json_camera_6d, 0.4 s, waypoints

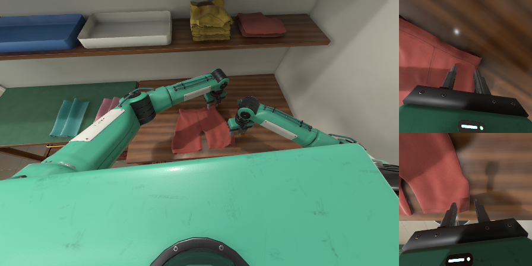R 191 0 716, -3 48 88, 98 -18 13, 41. L 77 -163 801, -6 40 92, 91 -36 21, 40. Base. Camera 1466, 0 -45 -90
{"right": {"position": [0.191, 0.000, 0.716], "rotation": [-0.218, -0.861, 0.460, 0.976, -0.180, 0.127], "gripper": 0.041}, "left": {"position": [0.077, -0.163, 0.801], "rotation": [-0.416, -0.844, 0.339, 0.908, -0.363, 0.211], "gripper": 0.040}, "base": [0.000, 0.000, 0.000]}

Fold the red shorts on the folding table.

{"right": {"position": [0.192, 0.014, 0.712], "rotation": [-0.109, -0.889, 0.444, 0.994, -0.098, 0.047], "gripper": 0.045}, "left": {"position": [0.107, -0.165, 0.803], "rotation": [-0.344, -0.881, 0.324, 0.938, -0.312, 0.149], "gripper": 0.045}, "base": [0.000, 0.000, 0.000]}
